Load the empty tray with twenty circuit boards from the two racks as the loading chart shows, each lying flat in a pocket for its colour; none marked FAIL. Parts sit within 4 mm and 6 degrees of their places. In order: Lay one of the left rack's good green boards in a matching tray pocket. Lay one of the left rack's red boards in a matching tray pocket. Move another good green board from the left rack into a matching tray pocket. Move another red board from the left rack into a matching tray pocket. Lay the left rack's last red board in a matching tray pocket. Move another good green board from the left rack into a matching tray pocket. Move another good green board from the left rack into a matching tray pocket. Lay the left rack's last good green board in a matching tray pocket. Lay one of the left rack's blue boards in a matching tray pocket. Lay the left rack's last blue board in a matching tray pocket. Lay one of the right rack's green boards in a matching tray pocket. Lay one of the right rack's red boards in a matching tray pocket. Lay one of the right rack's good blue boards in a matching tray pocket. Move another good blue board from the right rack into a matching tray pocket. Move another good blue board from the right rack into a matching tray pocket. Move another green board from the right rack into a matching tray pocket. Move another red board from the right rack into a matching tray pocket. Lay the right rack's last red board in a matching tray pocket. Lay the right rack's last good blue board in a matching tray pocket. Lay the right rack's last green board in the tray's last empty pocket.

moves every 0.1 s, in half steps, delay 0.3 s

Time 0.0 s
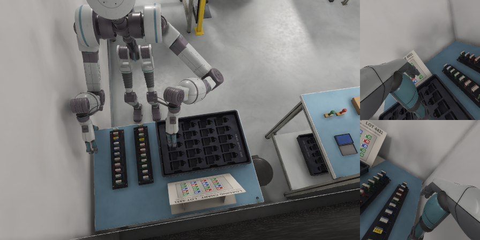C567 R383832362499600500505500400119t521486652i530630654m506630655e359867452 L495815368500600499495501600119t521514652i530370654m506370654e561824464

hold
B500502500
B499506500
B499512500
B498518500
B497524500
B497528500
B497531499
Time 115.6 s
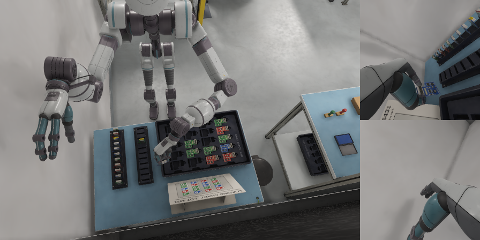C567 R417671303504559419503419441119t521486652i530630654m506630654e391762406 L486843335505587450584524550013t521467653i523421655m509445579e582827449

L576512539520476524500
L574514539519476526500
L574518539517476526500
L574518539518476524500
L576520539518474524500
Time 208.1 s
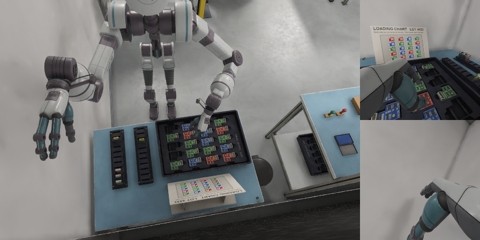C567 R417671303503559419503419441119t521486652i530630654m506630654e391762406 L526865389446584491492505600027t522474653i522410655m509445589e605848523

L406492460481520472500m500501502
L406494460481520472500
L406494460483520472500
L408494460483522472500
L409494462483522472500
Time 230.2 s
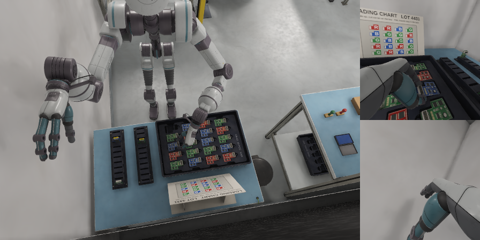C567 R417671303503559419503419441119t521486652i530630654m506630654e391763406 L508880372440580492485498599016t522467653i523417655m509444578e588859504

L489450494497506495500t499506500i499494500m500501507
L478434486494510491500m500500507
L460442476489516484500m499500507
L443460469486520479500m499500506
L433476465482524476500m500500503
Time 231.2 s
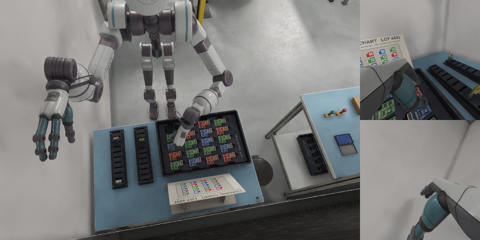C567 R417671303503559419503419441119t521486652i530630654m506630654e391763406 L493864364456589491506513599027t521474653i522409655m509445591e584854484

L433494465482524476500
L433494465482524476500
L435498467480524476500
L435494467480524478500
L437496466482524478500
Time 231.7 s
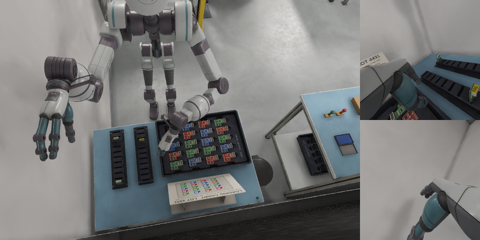C567 R417671303503559419503419441119t521486652i530630654m506630654e391762406 L476862354474595483532525591026t521474653i522409655m509446593e575851467

L435496465482524476500e464470444
L435496465482524476500
L437496468482524476500
L437498468482526478500
L437496468482526478500
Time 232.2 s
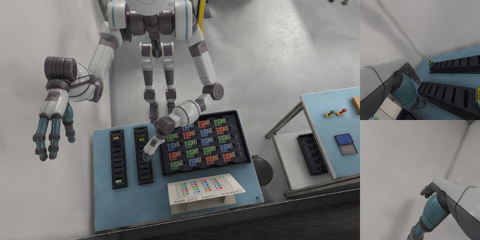C567 R417671303503559419503419441119t521486652i530630654m506630654e391762406 L459861344490595471557529577026t521474653i522409655m509446593e564845452

L435496467482524476500
L435496467482524476500
L437498466482524478500
L437498466482524478500
L437500468482524476500
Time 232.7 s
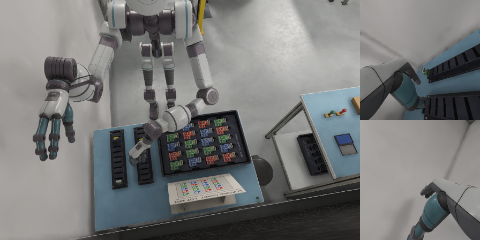C567 R417671303503559419503419441119t521486652i530630654m506630654e391762406 L443860335503590456579525556026t521474653i522409655m509446593e552837439

L439500466482524476500e450458462
L442504464482524478500e450458464
L442510462482524478500
L443528457483522481500
L450542452487518483500
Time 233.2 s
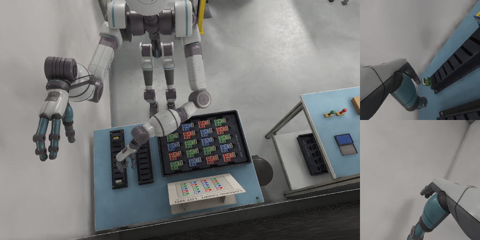C567 R417671303503559419503419441119t521486652i530630654m506630654e391762406 L425860324511578439594511532026t521474653i522409655m509446593e535825426

L471550460492512490500
L491546472
L503534484
L503516494
L502506498
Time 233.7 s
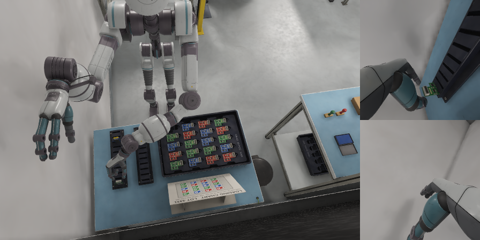C567 R417671303503559419503419441119t521486652i530630654m506630654e391762406 L413867313512569429599499516026t521474653i522409655m509446593e522820422

hold
hold
hold
hold
hold
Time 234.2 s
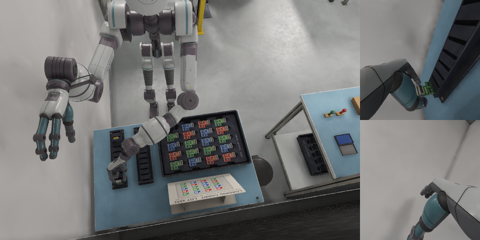C567 R417671303503559419503419441119t521486652i530630654m506630654e391762406 L413872311511569428599500516026t521474653i522409655m509446593e520821423

L500500500t500497500i500504500
L498502500t500494500i501507500
Li501507500
L500502498t500495500i501507500
Lt500495500i501507500
L500500500t500495500i501507500
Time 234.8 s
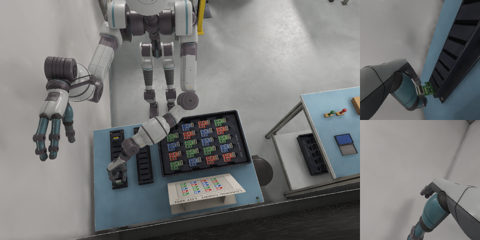C567 R417671303503559419503419441119t521486652i530630654m506630654e391762406 L413872310511569428599500516022t521472653i522413655m509446593e520822423

Lt500497499i500505499
Lt500491497i501512496m500500497
Lt501483495i502518494m500501496
Lt501480495i503519494m500501496
L500490500m500500496
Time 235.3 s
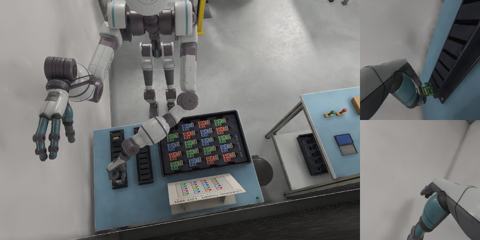C567 R417671303503559419503419441119t521486652i530630654m506630654e391763406 L413873310511569428599500516014t521467654i523419656m509446593e519822423

L500478500m500500496
L500458500t502482495m500500496
L502442500m500500496
L500418502
L503404505502498500500m500500496e520454479
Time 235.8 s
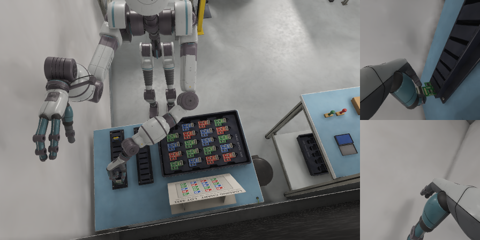C567 R417671303503559419503419441119t521486652i530630654m506630654e391762406 L413871310511569428599500516012t521466653i523421655m509446587e520821423

L518404522505494505500
L539418540508488510500
L553448553513482517500m500499498
L560474556518478524500
L562496559519476526500
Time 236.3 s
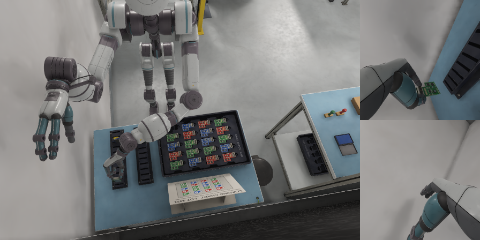C567 R417671303504559419503419441119t521486652i530630654m506630654e391762406 L414849312511570429598502518012t521466653i523421655m509446581e526812419

L560500558517474526500m500499499
L560502558518474524500
L560504558520474524500
L560506558520474524500
L562508559517474526500e556542549
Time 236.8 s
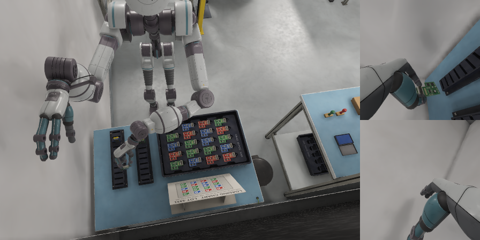C567 R417671303504559419503419441119t521486652i530630654m506630654e391763406 L430842328508581442591517537013t521466653i523421655m509445579e544822426

L562508559517474526500
L562510559520474524500
L560514558520474524500
L560518558520474524500
L560520558520476524500
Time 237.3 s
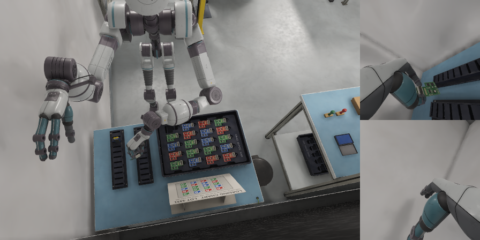C567 R417671303504559419503419441119t521486652i530630654m506630654e391763406 L446843344499590457574529560013t521466653i523421655m509445579e559833439

L560520558517476526500
L562524559517474526500
L562526559520474524500
L560526556520474524500
L559528556518474524500
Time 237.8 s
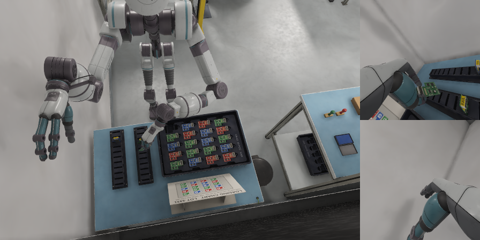C567 R417671303504559419503419441119t521486652i530630654m506630654e391763406 L461847360485595472551532580013t521466653i523421655m509445579e572845457

L560532558518476524500e545522586
L560530558520476524500e544516588
L560530556519474526500e540514591
L559532556517474526500
L556536558518476524500
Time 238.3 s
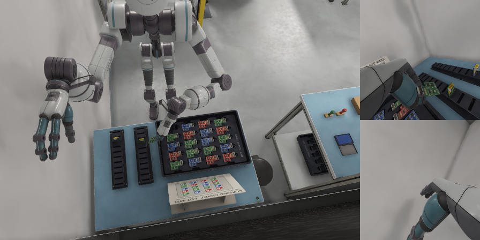C567 R417671303504559419503419441119t521486652i530630654m506630654e391763406 L476854376468593482524526594013t521466653i523421655m509445579e583853479

L556536558518476524500
L558538558518476524500
L560538558518478522500
L553534553513484517500
L544528545506490509500
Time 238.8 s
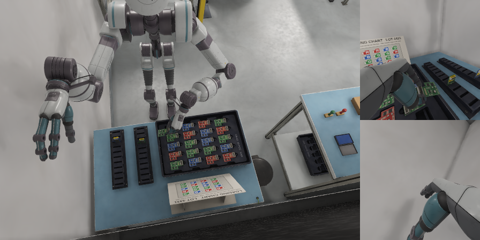C567 R417671303504559419503419441119t521486652i530630654m506630654e391762406 L492862392450586488497512599013t521466653i523421655m509445579e593856505

L529520530
L513510515502498500500
L504504503
hold
hold
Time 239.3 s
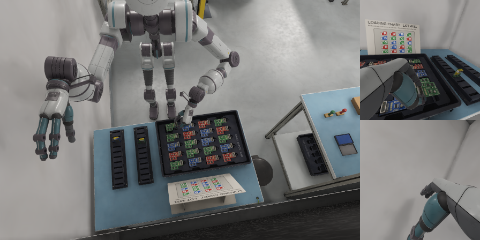C567 R417671303504559419503419441119t521486652i530630654m506630654e391763406 L504870405441580488483502599013t521466653i523421655m509445579e601852527

hold
hold
hold
hold
L496512499502502500500
L494526497504504501500
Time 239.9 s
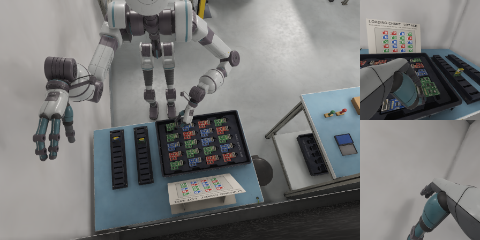C567 R417671303503559419503419441119t521486652i530630654m506630654e391763406 L504870405441580489483501598013t521466653i523421655m509445579e601852528

L491538496504504501500
L489542496
L490532498502502500500
L494518499
hold
